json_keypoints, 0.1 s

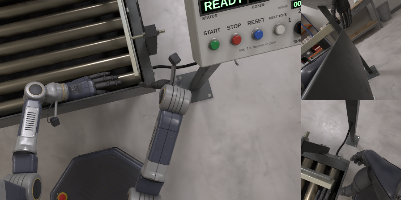R 535 44 196, -12 70 -70, 53 -56 -64, 86, tips 15 -3 124, 21 97 126, 3 98 126, -13 97 122, -28 98 106. L 415 212 55, 23 -32 -92, -69 61 -39, 96, tips 15 8 124, 21 -83 125, 4 -153 102, -17 -145 97, -38 -123 85. Camera 369 -58 1107, 12 9 -99, 52 -85 -1
{"right": {"points": [549.8, -40.3, 280.3, 507.6, 73.0, 229.6, 563.0, 14.1, 161.8], "thumb": [15.3, -3.4, 124.2], "index": [20.7, 96.9, 125.8], "middle": [3.4, 97.5, 125.6], "ring": [-12.6, 97.4, 122.1], "little": [-27.7, 98.3, 105.5]}, "left": {"points": [387.7, 251.1, 165.6, 375.2, 247.9, 32.9, 455.2, 176.9, 77.8], "thumb": [14.9, 7.5, 124.3], "index": [21.0, -83.2, 125.5], "middle": [4.1, -153.5, 101.9], "ring": [-17.5, -144.8, 97.3], "little": [-38.3, -123.2, 84.8]}}

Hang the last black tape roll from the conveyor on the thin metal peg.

{"right": {"points": [549.9, -40.3, 280.3, 507.6, 73.1, 229.8, 563.2, 14.1, 161.6], "thumb": [15.4, -3.4, 124.2], "index": [20.6, 96.9, 125.8], "middle": [3.4, 98.1, 125.5], "ring": [-12.6, 97.5, 122.1], "little": [-27.7, 98.6, 105.4]}, "left": {"points": [387.3, 247.7, 158.1, 375.8, 244.8, 25.5, 455.5, 174.3, 70.5], "thumb": [15.2, 7.6, 124.9], "index": [21.0, -83.2, 125.7], "middle": [4.1, -153.4, 102.0], "ring": [-17.3, -144.0, 98.1], "little": [-38.7, -123.4, 84.4]}}
